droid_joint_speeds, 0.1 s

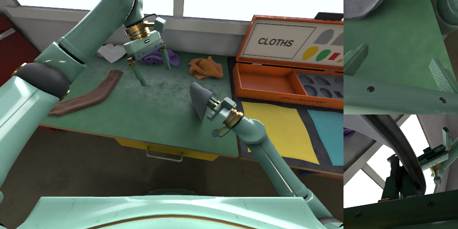R joints 4 29 -17 124 -99 21 -44, 479 -107 936, 69 71 11, -71 64 31, 7. L joints 86 16 -56 73 145 -139 -23, 532 56 983, -29 -31 -91, -73 68 0, 109. Torso joints 259. Base. Head 0 57. Camera 169 0 1280, 54 0 -84, 0 -100 0

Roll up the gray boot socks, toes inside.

[-0.02, -0.09, 0.07, 0.00, -0.10, 0.10, 0.66, 1.00, 0.00, 0.00, 0.00, 0.00, 0.00, 0.00, 0.00, 0.01, 0.000, 0.000, 0.000, 0.00, 0.00, 0.00]
